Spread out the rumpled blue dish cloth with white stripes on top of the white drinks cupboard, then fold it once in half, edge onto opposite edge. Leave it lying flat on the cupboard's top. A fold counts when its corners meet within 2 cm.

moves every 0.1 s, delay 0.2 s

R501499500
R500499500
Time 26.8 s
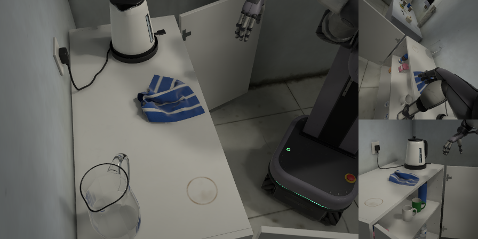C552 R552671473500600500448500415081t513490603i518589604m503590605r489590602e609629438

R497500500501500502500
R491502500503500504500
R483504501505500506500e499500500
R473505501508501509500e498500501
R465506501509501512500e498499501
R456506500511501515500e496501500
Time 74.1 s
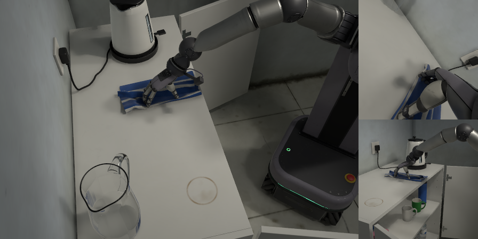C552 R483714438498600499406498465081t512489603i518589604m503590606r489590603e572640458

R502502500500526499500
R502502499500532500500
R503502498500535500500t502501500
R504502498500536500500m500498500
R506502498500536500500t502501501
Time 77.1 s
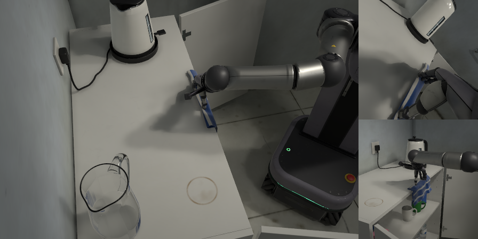C552 R514715443499600502473498596081t513493603i518589604m503590605r489590603e597667423

hold
hold
hold
hold
hold
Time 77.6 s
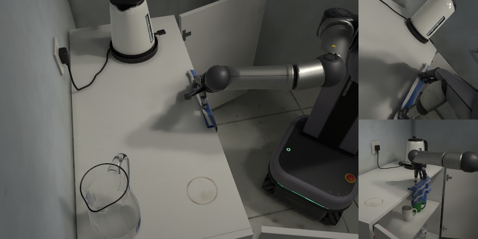C552 R514715443499600502473498596081t513493603i518589604m503590605r489590603e597667423

hold
hold
hold
Rm500498500
hold
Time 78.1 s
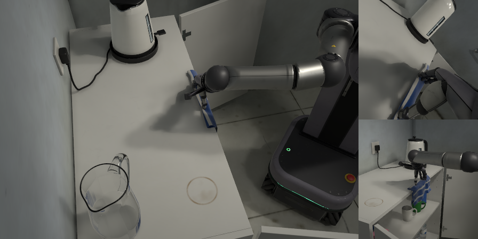C552 R514715443499600502473498596081t513493603i518589604m503590605r489590603e597667422

hold
Rt501501501m500498501
hold
hold
Rt501501500
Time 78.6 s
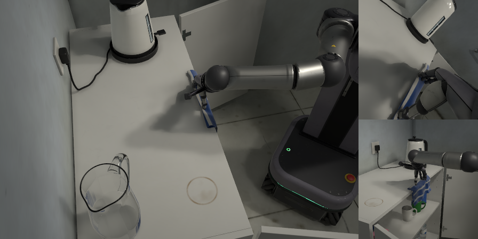C552 R514715443499600502473498596081t513493603i518589604m503589605r489590603e597667422

hold
hold
hold
Rm499499501
Rt501501500
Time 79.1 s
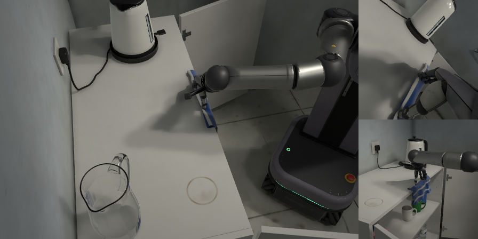C552 R514715443499600502473498596081t513493603i518589604m504589605r489590603e597667423

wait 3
R500503499m500498500
R495503498
R486504497
R469504494
R454505491499500500500
R444505490498500506500
